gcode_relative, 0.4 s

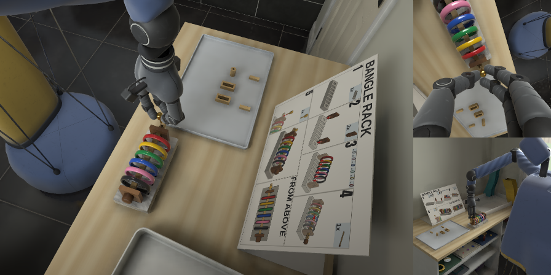R 694 -133 117, -5 3 -100, -91 42 6, 1, tips 0 -14 176, 15 13 179, -15 5 176. Base. Camera 900 -469 678, -13 48 -86, 93 36 6

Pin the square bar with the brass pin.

G91 G1 X-0.2 Y-3.1 Z-0.5 A0.0 B0.0 C0.0 S0.0
